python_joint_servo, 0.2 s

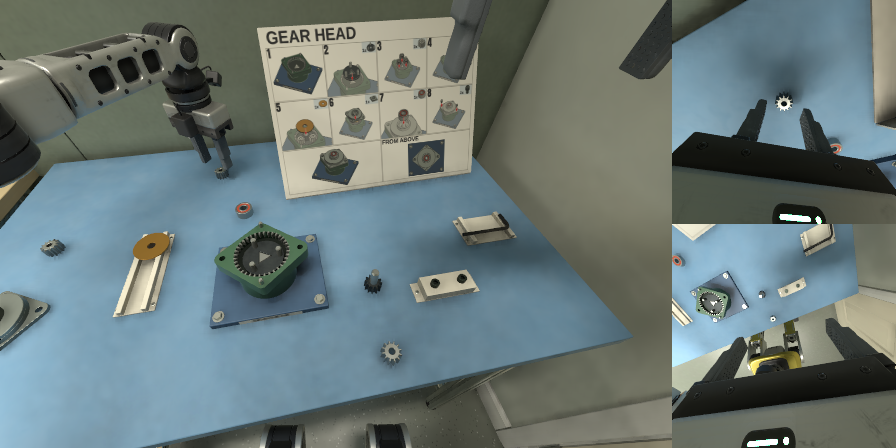R joints 122 38 -72 106 -52 115 -99, 311 -140 333, 0 0 -100, 0 -100 0, 110. L joints 89 24 -92 43 91 -88 -6, 607 253 47, 0 0 -100, -42 -91 0, 48. Torso joints 380. Base. Camera 118 -1 390, 66 0 -75, -1 -100 0
right.servo_j([2.124, 0.663, -1.263, 1.856, -0.908, 2.011, -1.723])
right.gripper.move(0.110)
left.servo_j([1.552, 0.426, -1.606, 0.755, 1.591, -1.531, -0.103])
left.gripper.move(0.048)
torso.move(0.380)
base.move(0.000, 0.000, 0.000)

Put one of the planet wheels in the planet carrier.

left.servo_j([1.549, 0.424, -1.606, 0.756, 1.588, -1.526, -0.101])
